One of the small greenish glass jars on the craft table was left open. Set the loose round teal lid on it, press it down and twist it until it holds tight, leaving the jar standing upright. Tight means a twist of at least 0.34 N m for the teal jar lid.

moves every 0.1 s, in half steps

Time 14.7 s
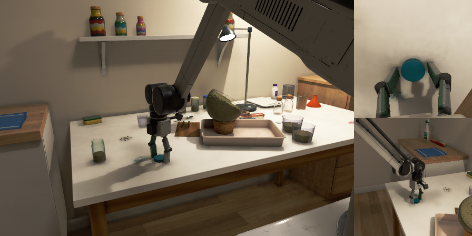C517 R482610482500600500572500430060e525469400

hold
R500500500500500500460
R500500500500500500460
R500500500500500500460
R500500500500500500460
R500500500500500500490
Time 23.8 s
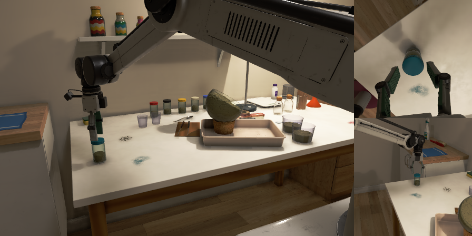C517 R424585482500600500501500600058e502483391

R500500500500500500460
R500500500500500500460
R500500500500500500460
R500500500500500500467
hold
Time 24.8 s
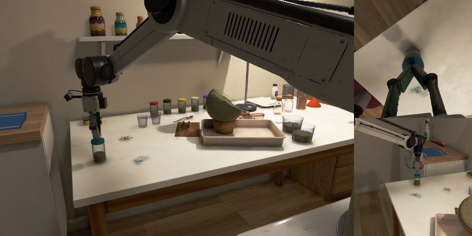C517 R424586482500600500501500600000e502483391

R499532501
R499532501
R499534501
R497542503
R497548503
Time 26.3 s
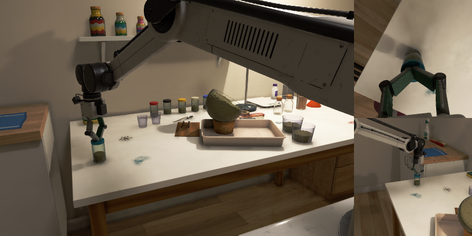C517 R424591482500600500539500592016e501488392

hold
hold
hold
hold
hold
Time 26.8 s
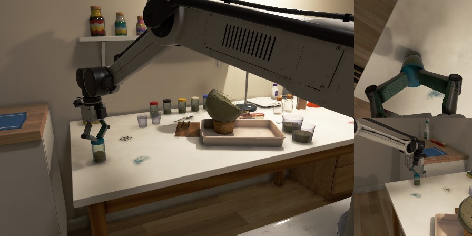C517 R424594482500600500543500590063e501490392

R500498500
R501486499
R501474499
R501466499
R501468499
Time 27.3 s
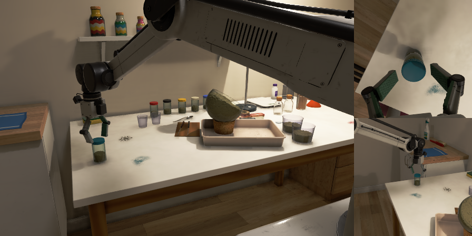C517 R424590482500600500543500590085e502487392

R501474499500494500500
R500484500500468500500
R500492500500438500500
R500498500500406500500
R500500500500388500500
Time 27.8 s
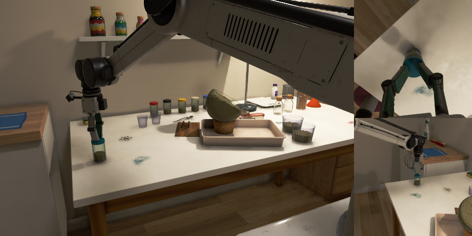C517 R424587482500600500503500600017e502484391

R500500500500390500500
R500500500500404500500
R500500500500438500500
hold
hold
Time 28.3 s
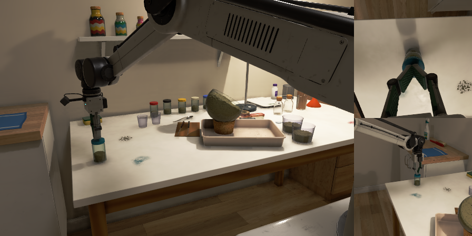C517 R424587482500600500451500587000e502484391

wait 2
R501506501
R503510503
R502516504
R500518503
R499522501
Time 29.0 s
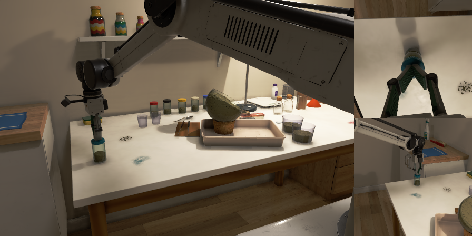C517 R424588482500600500451500587000e502485392

R497528503
R497532503
R497536503499502499500
R497536503500510500500
R499536504500518500500
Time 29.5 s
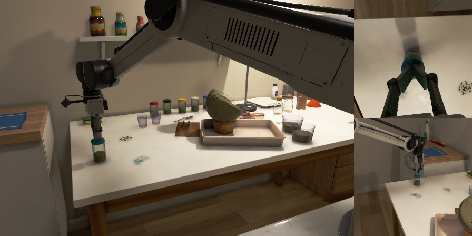C517 R424589482500600500452500588000e502486392

R499536504500526500500
R499536504500528500500
R497536503500524500500
R497536503500516500500
R497536503499510499500
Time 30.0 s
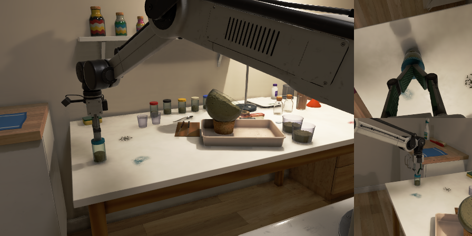C517 R424589482500600501466499594000e502486392

R499536501499510499500
hold
R497536503500508500500
hold
hold
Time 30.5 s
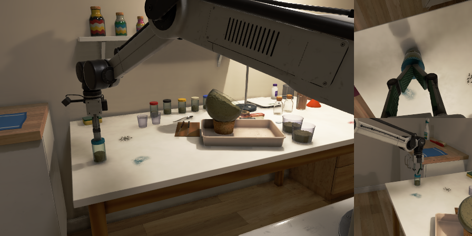C517 R424589482500600500470500595000e502486392

hold
R497536503500506500500
R497538503500508500500
R497540503500510500500
R497540503499510499500
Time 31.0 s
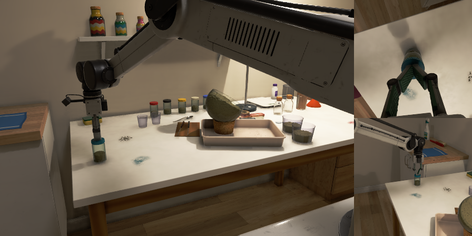C517 R424589482500600500474499596000e502486392

R497540503499512499500
R497540503500512500500
R497540503500514500500
R497540503500512500500
hold
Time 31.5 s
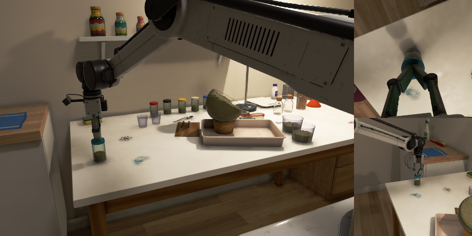C517 R424589482500600500480500598000e502487392

R497540503500506500500
hold
hold
R499542504499506499500
R499544504499508499500
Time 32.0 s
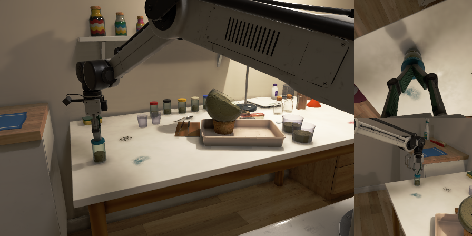C517 R424589482500600500482500598000e502487392

R499546504500510500500
R497546503500512500500
R497546503500512500500
R497546503499514499500
R497546503499514499500
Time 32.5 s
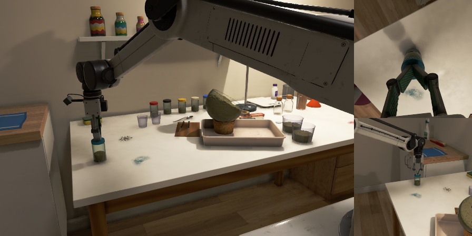C517 R424589482500600500489500599000e502487392

R497546503499514499500
R497546503500512500500
hold
hold
hold
R499532501
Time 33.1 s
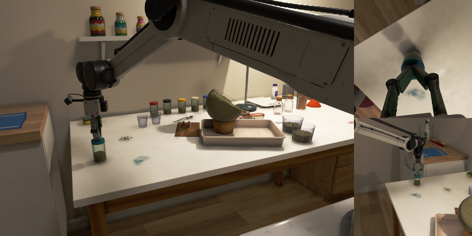C517 R424589482500600501494499600001e502487392

R499518501
R500500500
R500480500
R500454500
R501426499500500500540
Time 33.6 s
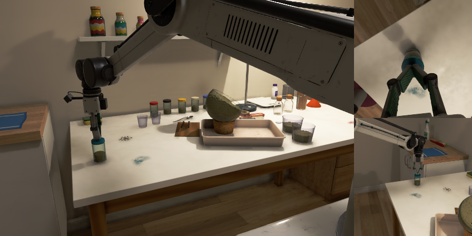C517 R424585482500600500495500600000e503483391

R501410499500500500540
R500410500500500500540
R500420500500500500540
R500440500500500500540
R500466500500500500540
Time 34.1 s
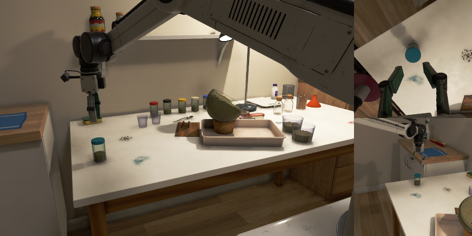C517 R424567482500600500495500600050e505474389

R500486500500500500540
hold
hold
hold
hold
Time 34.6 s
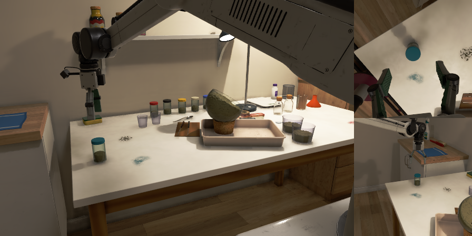C517 R424565482500600500495500600090e505473388

hold
hold
hold
hold
hold
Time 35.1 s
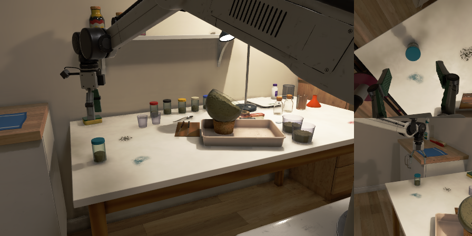C517 R424565482500600500495500600090e505473388

done
